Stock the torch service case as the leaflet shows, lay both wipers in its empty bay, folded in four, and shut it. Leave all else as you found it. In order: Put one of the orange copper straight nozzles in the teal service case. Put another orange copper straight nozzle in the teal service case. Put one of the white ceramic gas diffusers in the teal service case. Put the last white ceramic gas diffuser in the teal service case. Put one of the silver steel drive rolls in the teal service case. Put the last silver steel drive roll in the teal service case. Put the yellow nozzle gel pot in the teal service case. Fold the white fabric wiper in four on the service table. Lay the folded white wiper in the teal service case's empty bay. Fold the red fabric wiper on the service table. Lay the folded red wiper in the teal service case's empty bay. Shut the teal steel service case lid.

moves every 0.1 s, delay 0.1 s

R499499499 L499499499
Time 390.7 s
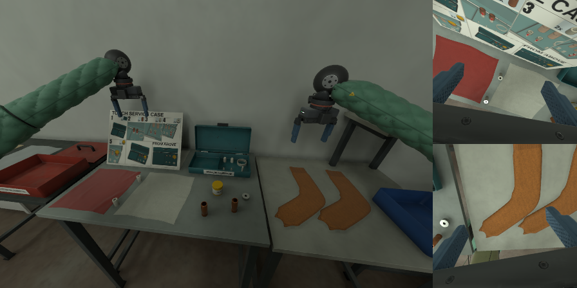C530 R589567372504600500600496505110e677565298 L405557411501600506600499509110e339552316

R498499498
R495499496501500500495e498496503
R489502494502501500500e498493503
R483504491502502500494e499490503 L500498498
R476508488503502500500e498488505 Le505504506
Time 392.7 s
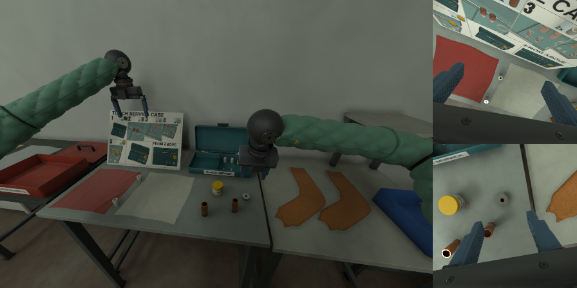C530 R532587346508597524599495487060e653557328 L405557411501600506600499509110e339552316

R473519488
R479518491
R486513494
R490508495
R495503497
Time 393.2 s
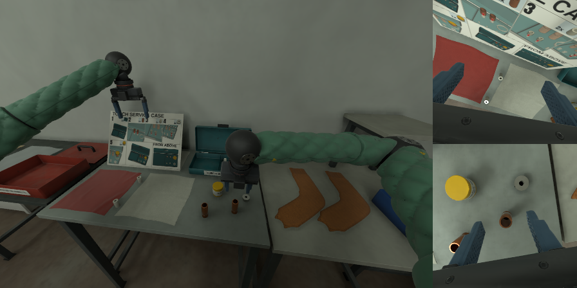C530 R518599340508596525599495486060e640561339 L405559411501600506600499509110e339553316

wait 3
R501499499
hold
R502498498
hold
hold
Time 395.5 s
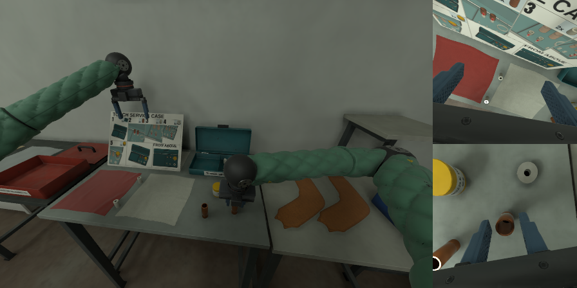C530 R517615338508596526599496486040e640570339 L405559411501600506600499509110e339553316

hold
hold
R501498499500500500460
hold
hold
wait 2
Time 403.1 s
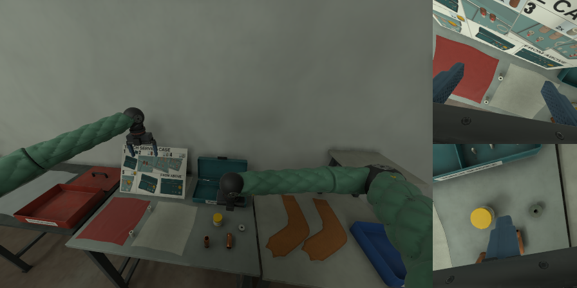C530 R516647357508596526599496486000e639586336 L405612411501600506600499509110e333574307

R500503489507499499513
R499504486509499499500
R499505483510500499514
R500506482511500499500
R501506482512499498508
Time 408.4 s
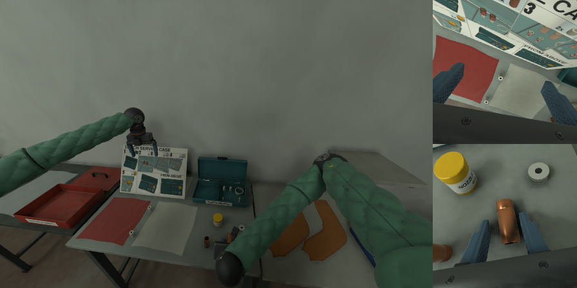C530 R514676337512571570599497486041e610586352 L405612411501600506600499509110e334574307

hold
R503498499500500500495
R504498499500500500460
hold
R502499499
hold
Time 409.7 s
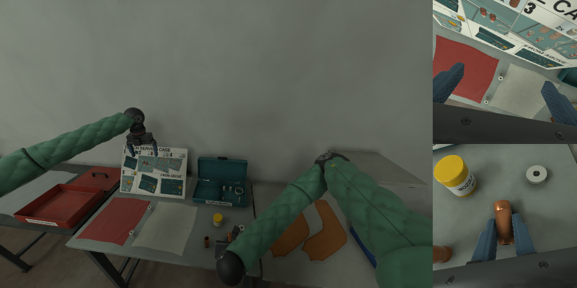C530 R515675337512571570599497486022e611585352 L405612411501600506600499509110e334574307

R500490502
R500489502
R501490502
R501491502
R501493502
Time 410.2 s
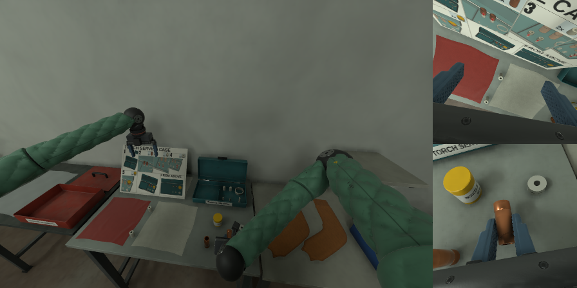C530 R514670338512571570599497486022e612581353 L405612411501600506600499509110e334574307

R501495501
R502496501
hold
R501498499
hold
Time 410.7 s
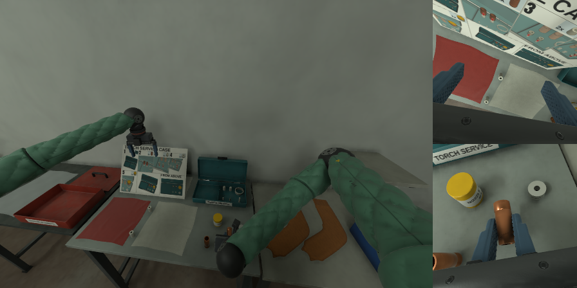C530 R515669339512571570599497486022e612580353 L405612411501600506600499509110e333574307

hold
R501497500500501501500
R501495501
R502490504501503503500
R502485506501505505500
R501480508501507507500e512490497
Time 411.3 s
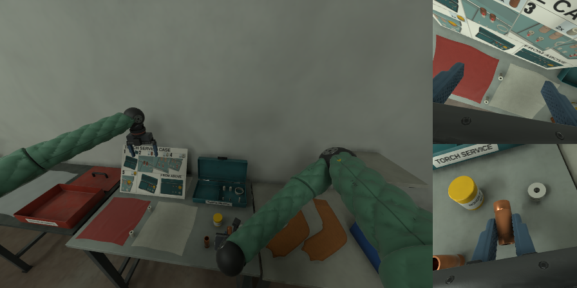C530 R515667340512571570599499484022e614579352 L405612411501600506600499509110e334574307

R500477510501507508500
R500476511501508508500
R501478511501509508500
R501483510502510510500
R501488509502511511500
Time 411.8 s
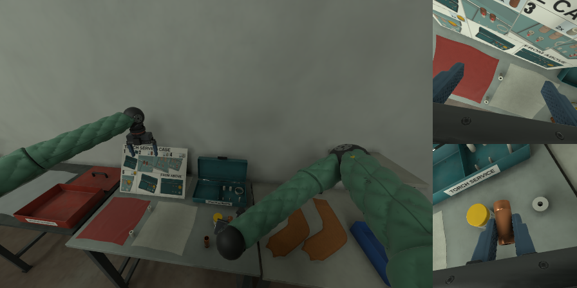C530 R515655346512572569595513470022e620574350 L405612411501600506600499509110e333574307

R502492508502511511500
R502494508502512511500
R502496507502512512500
R502496507502512512500
R503495507502511512500
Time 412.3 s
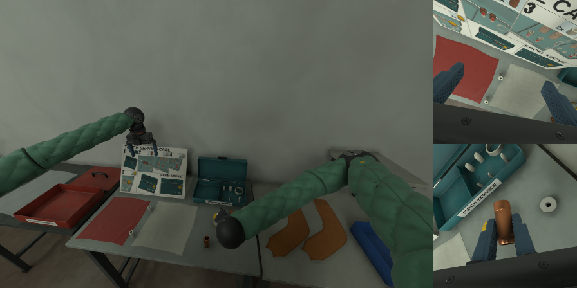C530 R515652351512572568581532452022e626579346 L405612411501600506600499509110e333574307

R503495507501511512500
R503495507501512512500
R503496506502512512500
R502496507502512511500 L501498499
R501496507502512511500
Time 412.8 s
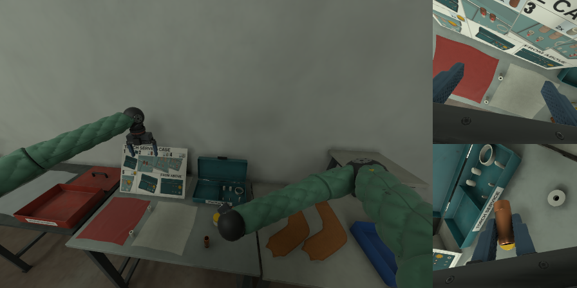C530 R517650355511573568560549437022e632585341 L405612411501600506600499509110e333574307

R501496507502511511500
R502495508502511512500
R503495508502512512500
R502495507502512511500
R501495507502512512500
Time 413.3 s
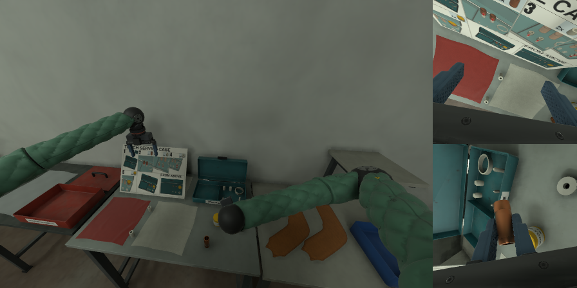C530 R517648360510573567534561428022e635591338 L405612411501600506600499509110e333574307

R501495507502512512500
R502497507501512512500e504507494
R502498507502512512500
R503498508502511512500
R503499509502511512500
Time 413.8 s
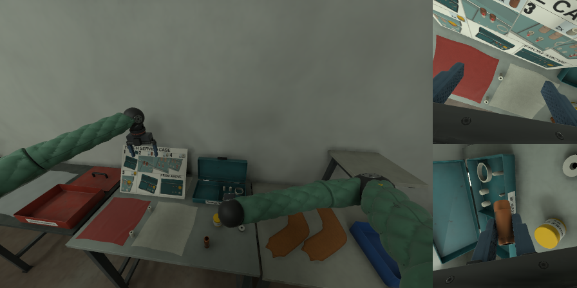C530 R518648363510574567507567426022e637596334 L405613411501600506600499509110e333574307

R504499511502512511500
R503500511502512511500
R502500512502512512500
R502499511502511512500
R502499512502512512500
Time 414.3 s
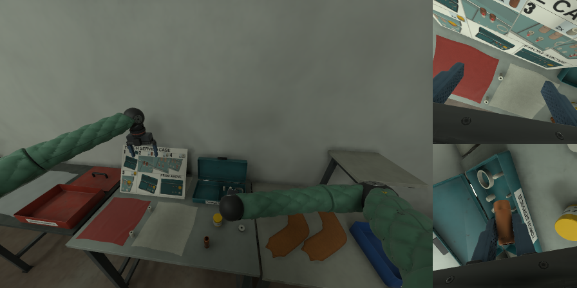C530 R519648369509573567477567430022e639602331 L405613411501600506600499509110e333574307

R502499513502512512500
R503500513502512512500
R503499512502511511500
R503500512502512511500
R502500512502512512500
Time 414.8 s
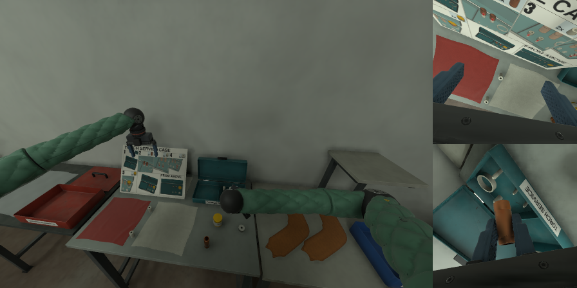C530 R520649377507573568446560441022e639608327 L405613411501600506600499509110e333574307

R502501511501512512500
R502500511502511512500
R502500512502511512500e497509498
R502500512502511511500
R502500513502512511500
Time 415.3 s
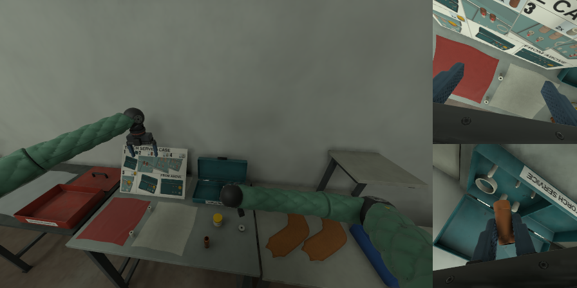C530 R521650383506573568423547457022e639613325 L405612411501600506600499509110e333574307

R502500512502512512500
R503500511502512512500
R504500511502512512500
R503500511502512512500
R503500512502511511500
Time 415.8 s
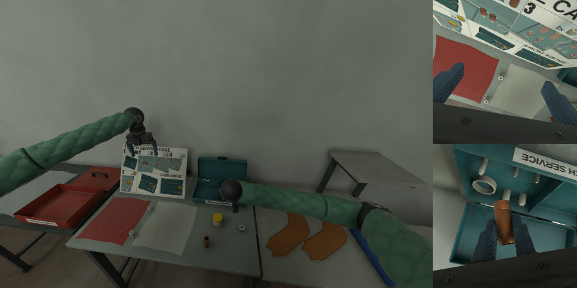C530 R521651390506572569407529477022e638619322 L405612411501600506600499509110e333574307

R503503515501511510500
R504505517501510510500
R503506520502509509500
R503507522502508508500e492506501
R504507523501507508500
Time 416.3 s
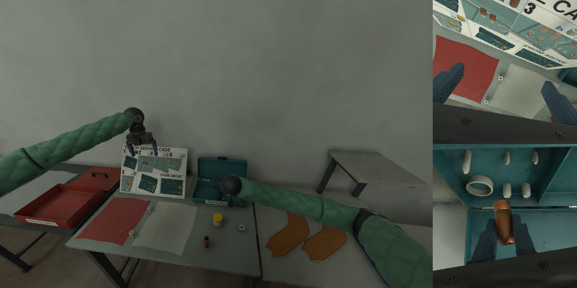C530 R522653398506572569401513495022e636625320 L405612411501600506600499509110e333574307

R504507522501507507500
R504507518501506506500e493503503
R503506516501505505500
R503503510501503504500
R501501505501502502500
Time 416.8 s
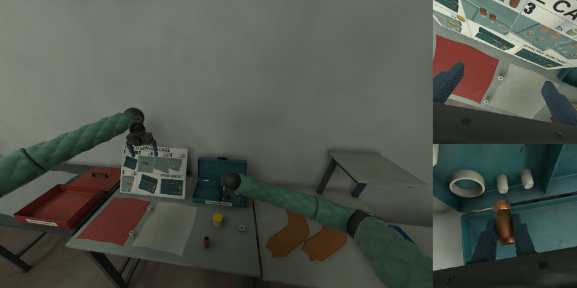C530 R524658410506571570400500508022e633627320 L405613411501600506600499509110e333574307

R501499502
hold
hold
hold
R501500499e497498504
R500502499
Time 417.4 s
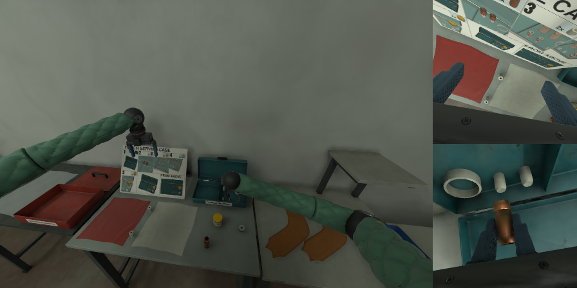C530 R524659412506571570401498510022e633627320 L405613411501600506600499509110e333574307

R500504498e497497505
R499505498
R500504499e497497504
R501503499
R502503499e498497504
